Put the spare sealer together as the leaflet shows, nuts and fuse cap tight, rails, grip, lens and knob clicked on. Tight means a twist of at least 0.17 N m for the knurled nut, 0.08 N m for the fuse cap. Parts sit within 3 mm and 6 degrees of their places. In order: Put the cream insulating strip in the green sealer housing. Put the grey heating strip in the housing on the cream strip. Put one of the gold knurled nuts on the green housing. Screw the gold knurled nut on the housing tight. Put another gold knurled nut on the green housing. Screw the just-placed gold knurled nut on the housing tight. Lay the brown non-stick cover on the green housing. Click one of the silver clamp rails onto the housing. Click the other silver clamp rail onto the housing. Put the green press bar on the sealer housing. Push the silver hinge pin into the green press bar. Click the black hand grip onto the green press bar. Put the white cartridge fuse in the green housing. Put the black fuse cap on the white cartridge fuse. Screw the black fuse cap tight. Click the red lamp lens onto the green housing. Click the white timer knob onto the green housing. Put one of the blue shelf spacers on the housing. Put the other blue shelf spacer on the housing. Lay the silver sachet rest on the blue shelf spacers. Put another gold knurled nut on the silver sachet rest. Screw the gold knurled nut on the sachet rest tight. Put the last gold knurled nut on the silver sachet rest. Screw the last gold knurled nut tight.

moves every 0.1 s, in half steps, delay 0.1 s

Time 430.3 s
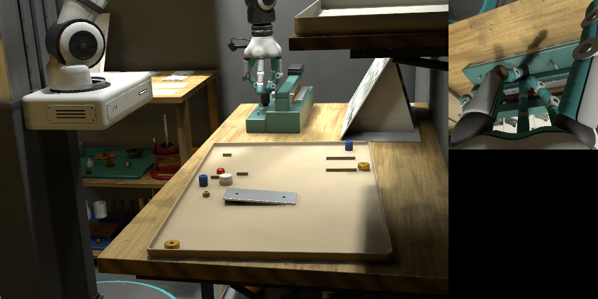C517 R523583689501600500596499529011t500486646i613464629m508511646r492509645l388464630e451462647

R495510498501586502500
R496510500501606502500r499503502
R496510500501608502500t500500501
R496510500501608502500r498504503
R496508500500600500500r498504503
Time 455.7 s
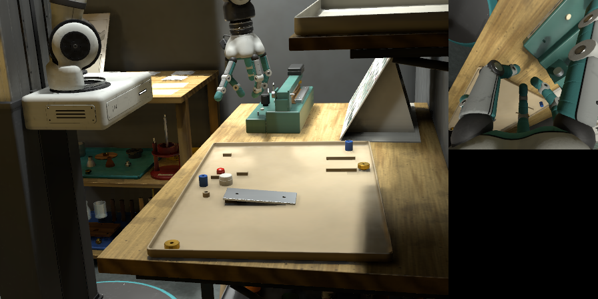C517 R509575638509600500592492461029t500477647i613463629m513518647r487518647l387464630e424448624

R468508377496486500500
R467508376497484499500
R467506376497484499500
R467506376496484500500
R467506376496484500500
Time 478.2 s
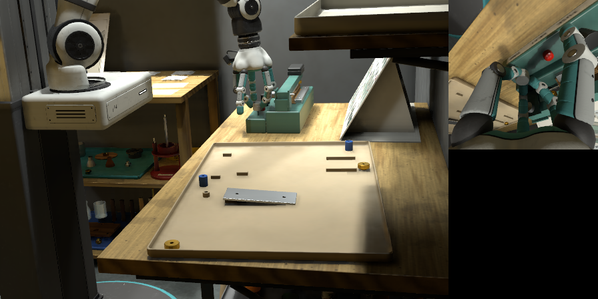C517 R516586662509599495597490476021t500482646i589471645m510514646r488516646l411471645e441454636

R497504499
R497510499497500499500
R497514499
R500514500
R500508500
Rt499522486r515483487
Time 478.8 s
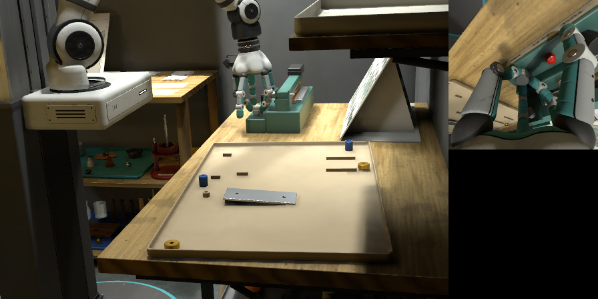C517 R516589662510599494596489476021t500482646i589471645m510514646r487515646l411471645e443455637

hold
R499500498
hold
hold
hold
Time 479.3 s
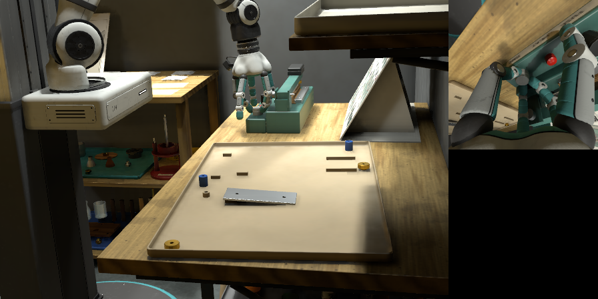C517 R516590662510599494596489475020t500482646i589471645m510514646r488516646l411471645e443455637

R499504498
R499510498
hold
R499506498t499521487
hold
hold
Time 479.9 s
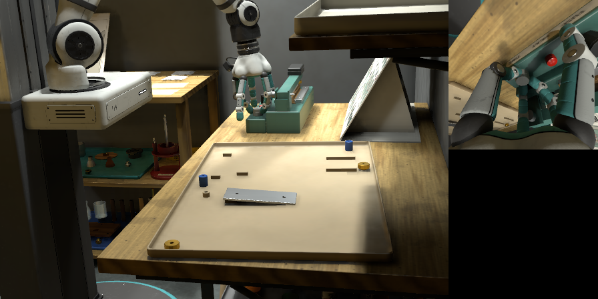C517 R516590662511599494596488475021t500482645i589471645m510514646r488516646l411471645e444456637

Rt499521487
Rt499521488
R499502498t499521488
R499494498t499521487
R499492498t499521487
Rt499521487m488485489r515481486
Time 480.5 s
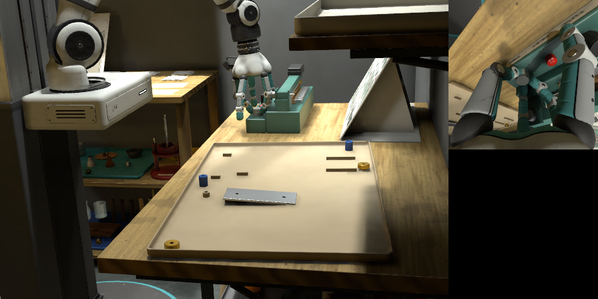C517 R516590662510599494596489475021t500483646i589471645m510514646r488516647l411471645e443456637

Rt498521487r515482486
Rt498521487
Rt498521487
Rt499511494m494492495r508490494
Rt500499500m500499500r500499500
Rm500501500r500501500
hold
Rt500500499m500500499r500501499
Rt500499499i502499499m501501499r500501499l498499499
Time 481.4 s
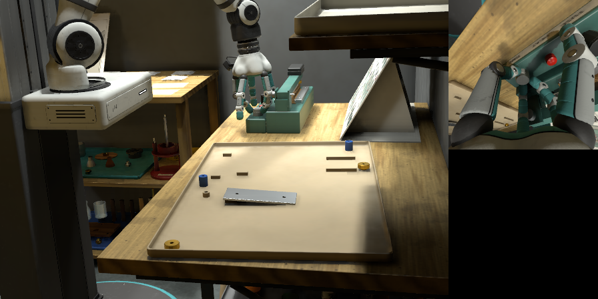C517 R516590662510599494596489475025t500480646i589471645m511516647r487517648l411471645e443455637

Rt500497500m502502499r499503499
Rm502503499
Rt500499500m501502500r498503499
Rr499503499
Rm500500501r499504499
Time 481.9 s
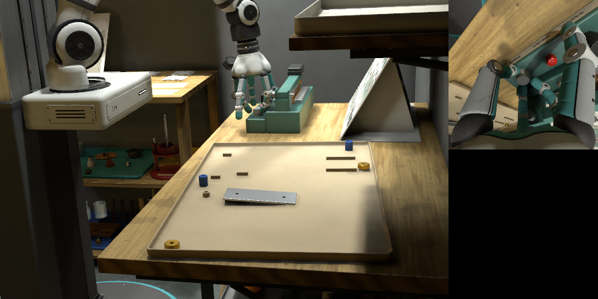C517 R515590662510599494596489475029t500478646i590471644m513519646r485517646l410471645e443455637

hold
Rr500505500
Rr501506501
R502498499
R502490499r501506502
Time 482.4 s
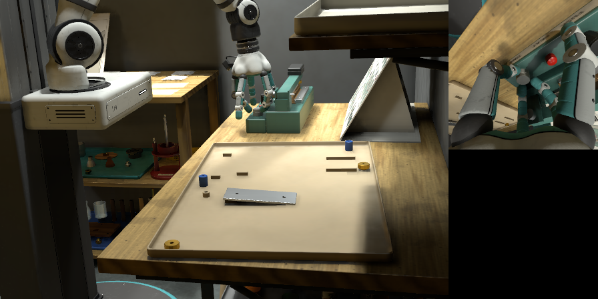C517 R515590662510599494596489475029t500478646i590471644m513519647r485518645l410471645e443455637

R502474499r501506502
R502464499
R501464497r501505501
R499472498r501503501
hold
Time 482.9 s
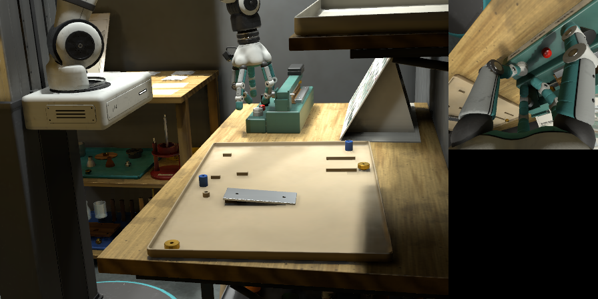C517 R516583662510599494596489476031t500478646i590471644m513519647r486523647l410471645e440454635

Ri503499499r500498500l497499499
Rt500499501i508497496r500496500l492497495
Ri509497495r500496499l491497495
R492498486t500499501i519494486r500496499l482494487
R479500463500496500500i514495490l487496491
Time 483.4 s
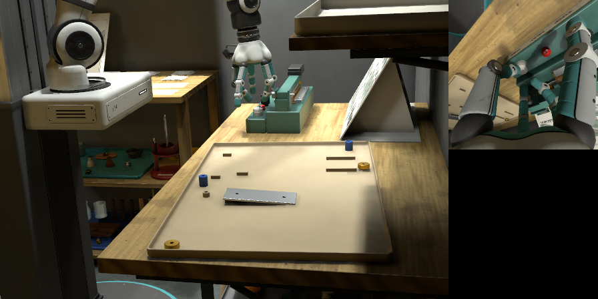C517 R516582662510599494596489476031t500477646i598468640m513519647r486521647l402468641e439453635

R471502432502494499500i512496490l488496491
R469504403501490497500l494498495
R483506384501490497500
R507506379501490497500
R537506385501490497500i502499498
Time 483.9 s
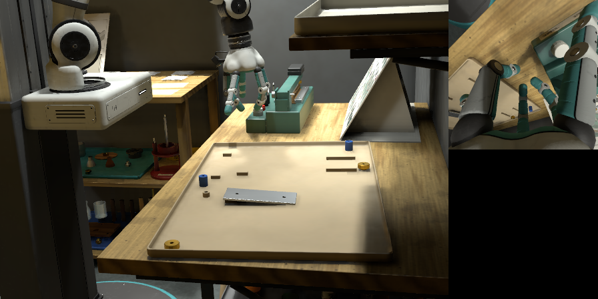C517 R511584636512599497598488484030t500477647i609465633m513518647r486519647l388463630e432450626

R560504395501492497500i502499498
R577504404499494498500
R584504412499494498500i504499496
R586506424499494498500
R588508440i503499498
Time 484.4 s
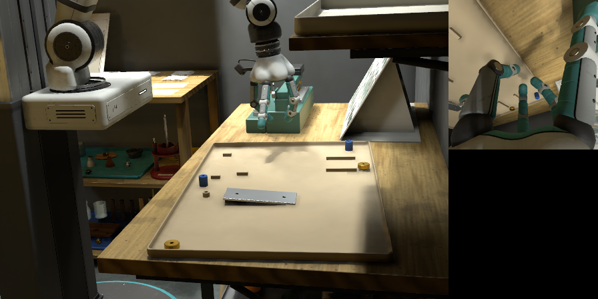C517 R531585610513599499599487491030t500477647i608465633m513518647r486519647l387463629e447456618

R587510458
R584510472499500498500i504499496
R577510479
R578510480
R572510481
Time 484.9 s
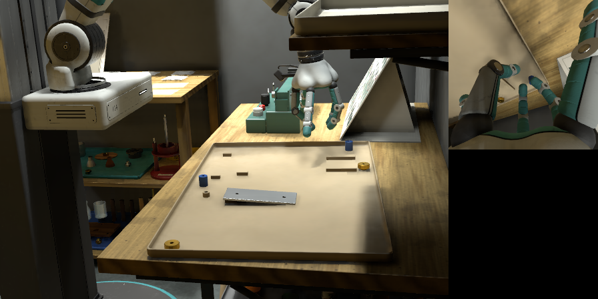C517 R554589602513599499599487491030t500477647i612464629m513518647r486519647l387463629e464467614

R560508483
R539504489
R516500496
R502498499
hold
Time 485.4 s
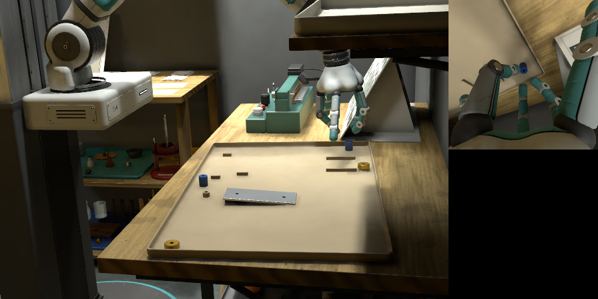C517 R564590600513599499599486491030t500477647i613463629m513518647r486519647l387463629e470473612

hold
R501512497
R504526499
R502530499
R500524500
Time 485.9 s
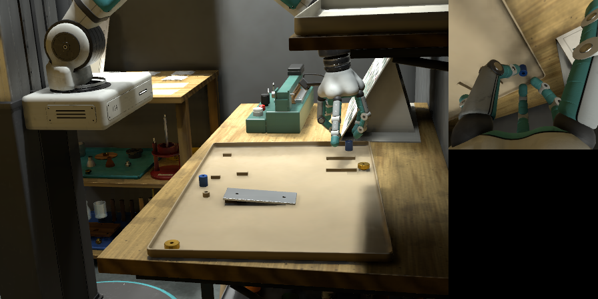C517 R565594600514599499599486491030t500477647i613463629m513518647r486519647l387463629e472474612

R499520498
R501516497
R499510498
hold
hold
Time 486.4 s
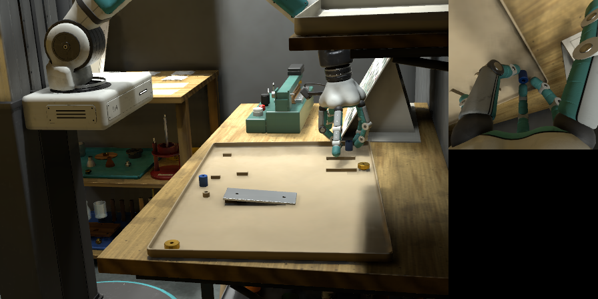C517 R565599600514599499599486491030t500477647i613463629m513518647r486519647l387463629e474477612

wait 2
Rt500502500m499498500r501499500
Rt500505500m497496500r503496500
Rt500505500m497496500
Rt500505500m497495500r503496500
Rt500505500m497495500r503496500
Rt500505500m497495500r503496500
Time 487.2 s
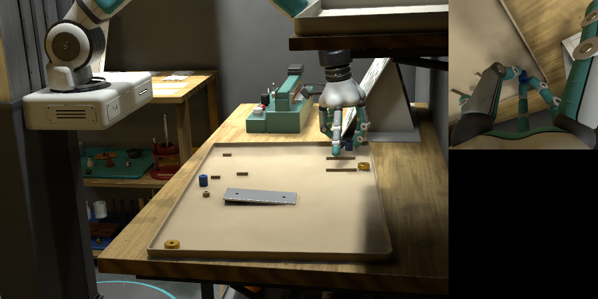C517 R565599600514599499599486491019t500483647i613463629m510514647r489515647l387463629e474477612

Rt500505500m496495500r503496500
Rt500501499m499498499r501499499
Rt500507495i498501502m496494495r504495496l501501501
Rt500513492i495502505m493490492r507491493l504502504
Rt500517490i494502505m491488491r509488492l507502506
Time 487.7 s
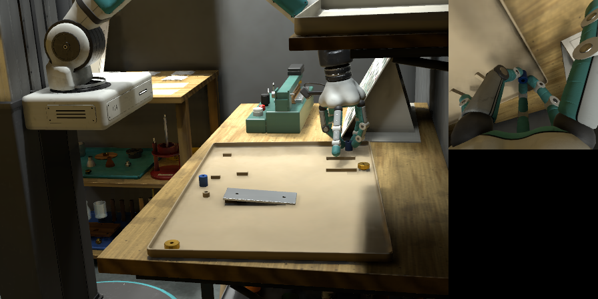C517 R565599600514599499599486491013t500486646i612464630m508511647r491512646l388464630e474477612

Ri494502505
Ri494502505l506502505
Rt500515491i494502505l506502505
Ri494502504m491489492l506502505
R499496498i494502504
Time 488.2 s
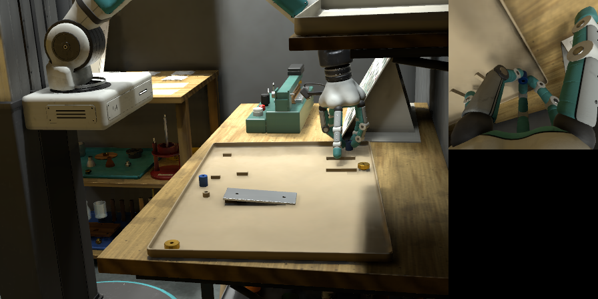C517 R565599600514599499599486491012t500487646i603467637m508511646r491512646l397466637e474477612

R497484499i493502504
R494472500i493502504
R491460499
R491456499i494502503r509489492
R495470498
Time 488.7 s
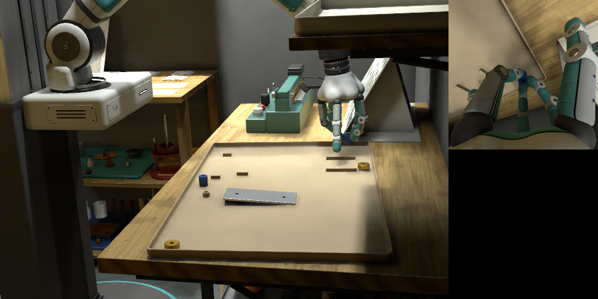C517 R564592600514599499599486491012t500487646i594470643m508511646r491512646l400467640e470473612

Ri496501502
hold
hold
R497470503
R494442513
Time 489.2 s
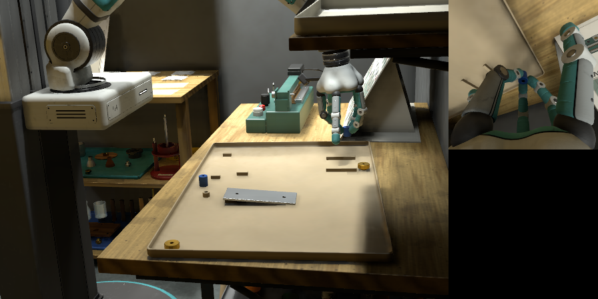C517 R564590600514599499599486491012t500487646i590471645m508511646r491512646l400467640e470473612

R485430544
R476436578501502502500
R471454603501504502500
R468472617501504502500
R466480623501504504500
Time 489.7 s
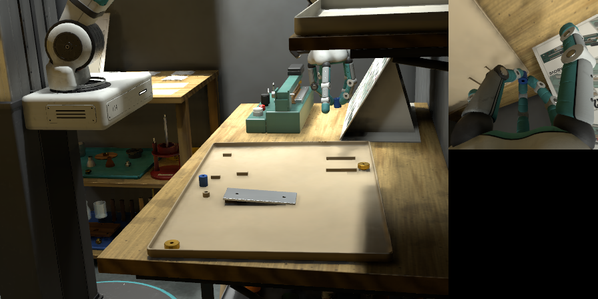C517 R559575619513599499599487489012t500487646i589471645m508511646r491512646l400467640e460464622

R466480623503506503500
R465480621
R465478621501504502500
R464480623501504504500
R466480623503504503500
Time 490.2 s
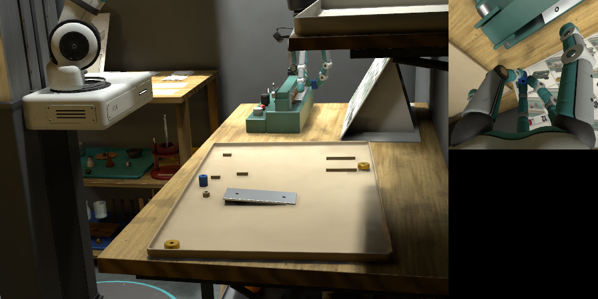C517 R551570649511599499598489485012t500487646i589471645m508511646r491512646l400467640e455461632

R465478621503504501500
R466478623503504501500
R466480623501504504500
R466480623501504504500
R465480621503504501500
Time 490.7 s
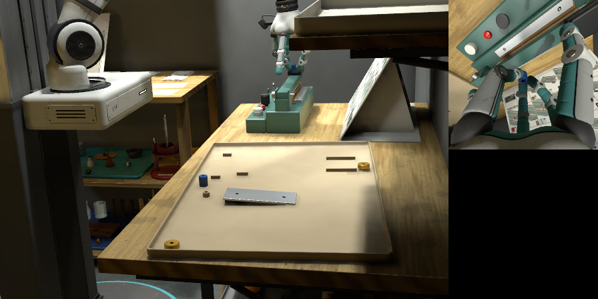C517 R543565684509600499598491481012t500487646i589471645m508511646r491512646l400467640e453462643

R465478621503504501500
R465480621503504503500
R466488618503504503500
R473516596501504502500
R479548568
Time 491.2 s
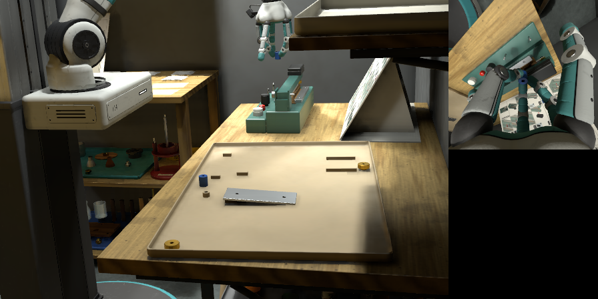C517 R534561718507600500597493477012t500487646i589471645m508511646r491512646l400467640e453468657

R488570535m490490492
R495572510
R499556498
R499534496
R497512497
